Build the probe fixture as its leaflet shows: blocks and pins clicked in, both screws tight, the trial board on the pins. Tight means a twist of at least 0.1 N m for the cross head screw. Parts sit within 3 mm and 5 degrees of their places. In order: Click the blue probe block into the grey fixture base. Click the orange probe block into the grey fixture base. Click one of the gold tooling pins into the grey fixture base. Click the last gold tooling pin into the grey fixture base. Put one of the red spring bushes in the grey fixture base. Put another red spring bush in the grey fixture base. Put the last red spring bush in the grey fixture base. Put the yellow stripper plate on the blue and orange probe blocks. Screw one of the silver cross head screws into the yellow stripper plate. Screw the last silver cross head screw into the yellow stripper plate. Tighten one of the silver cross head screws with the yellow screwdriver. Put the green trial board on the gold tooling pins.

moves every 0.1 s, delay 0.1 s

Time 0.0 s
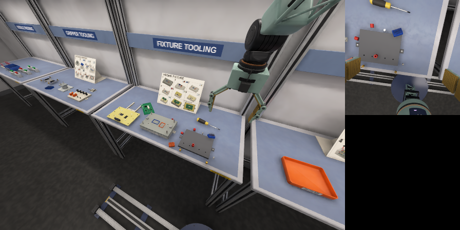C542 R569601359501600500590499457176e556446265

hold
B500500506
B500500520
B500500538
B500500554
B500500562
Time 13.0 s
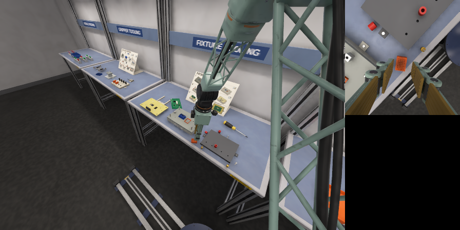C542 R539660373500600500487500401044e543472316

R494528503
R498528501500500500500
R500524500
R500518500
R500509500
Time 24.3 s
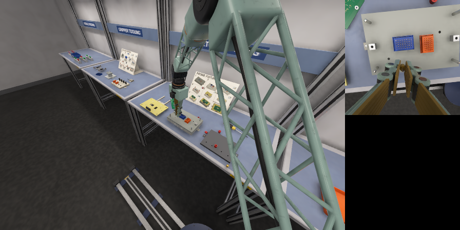C542 R506655424502600497557497418011e525492336

R491521513
R498516504
R500507501
hold
hold
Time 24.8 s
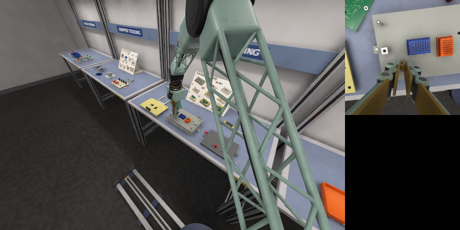C542 R502661429501600499557499418011e522500342

R500503501498500500500
R500507502497500500500
R500510502
R501508501
R501503500
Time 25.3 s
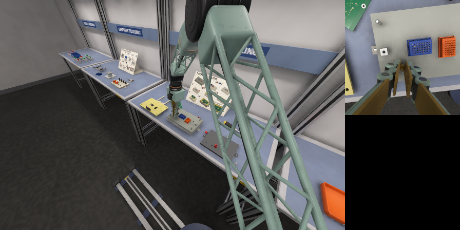C542 R502664429501600497557497418011e522503344

hold
hold
hold
R500504499499500500500
R500507499
R501510499
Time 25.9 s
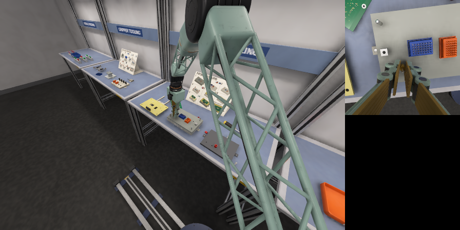C542 R502665430500600497557497418011e522503345

R501510499
R501509499
hold
hold
R500503499
R500500499
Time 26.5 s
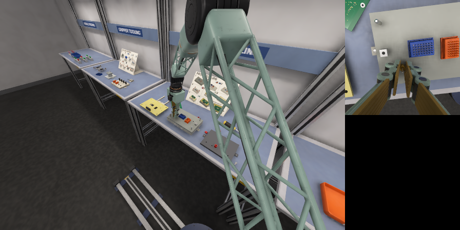C542 R502666430500600497557497418011e522504346

hold
hold
R500500499500500500514
R500500499500500500513
hold
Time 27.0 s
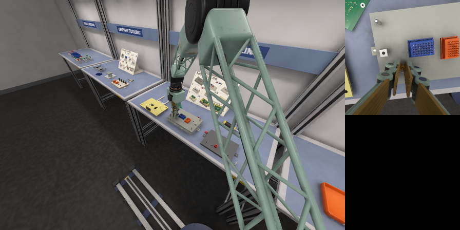C542 R502666430500600497557497418013e522504345

hold
hold
hold
R501493500
R501481500
R504467495
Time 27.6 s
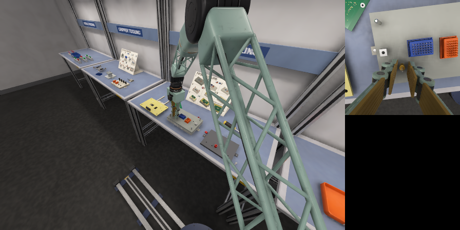C542 R502665429500600497557497418025e522503345

R510459488
R519462477499498500500
R527474466499494500500
R532489459499492500504
R535500456499492499500
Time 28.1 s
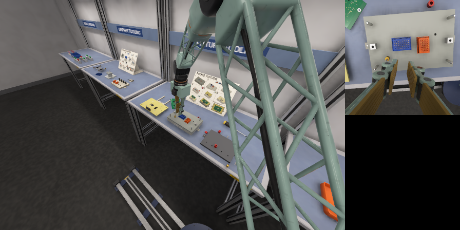C542 R511648419500600498561498421025e527489333

R536505457499493499500
R535506456499493499500
R536505456499494499500
R536505455498494499500
R536506456498493499500
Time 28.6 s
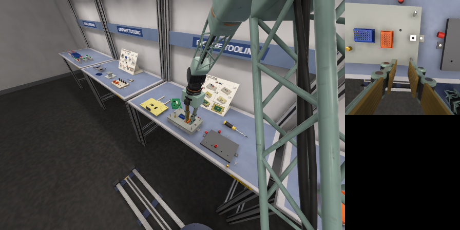C542 R529650396500600500570500429029e537477322

R535506455498493499500
R535505456499494499500
R536506456499494499500
R536505456498493499500
R535505457498493499500
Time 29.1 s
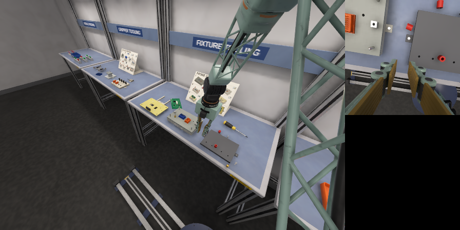C542 R548653373500600500578500438029e548469312

R535505457498494499500
R535505456499494498500
R535505456499493498500
R535505456499493499500
R535506457498494499500
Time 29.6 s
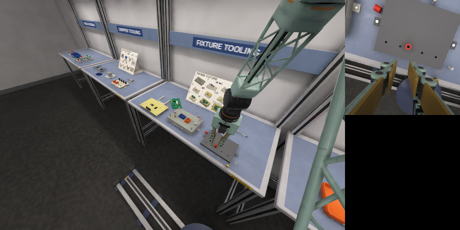C542 R566656351500600501585501448029e560463304

R535506457498494499500
R532504460499494499500
R528504466499495499500
R518503476498497498500
R508502489
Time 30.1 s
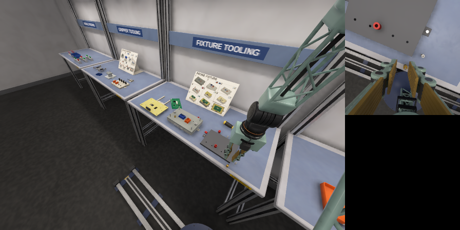C542 R582658331499600502590502457029e573461297

hold
R500500501
hold
hold
R498511498500500500500
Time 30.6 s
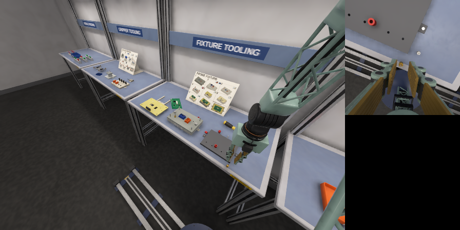C542 R583658329501600500590499457029e573461296

R496522495
R496530495
R497528496
R499523498
R500517499
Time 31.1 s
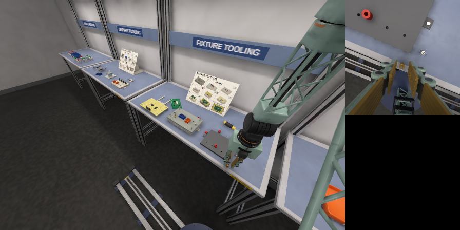C542 R582670327500600500590499457029e576468307

R501509499
hold
R500500500
R499500500500500500472
R500500501
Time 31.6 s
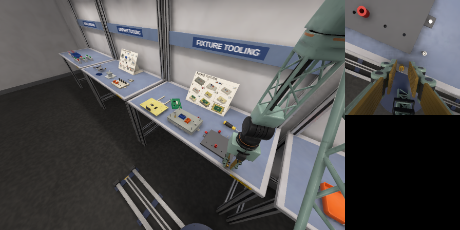C542 R582673327501600500590500457029e578472312

hold
hold
hold
hold
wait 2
R499488502
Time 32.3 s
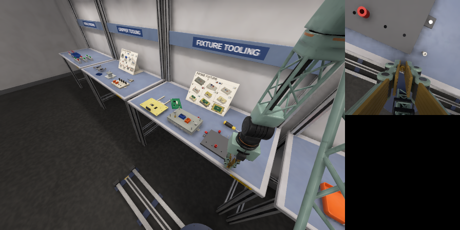C542 R582673327501600500590499457012e578472312

R497478505500499500500
R495475510500498500500
R493483515500496500500
R490490521499491500500
R487493526500486500500
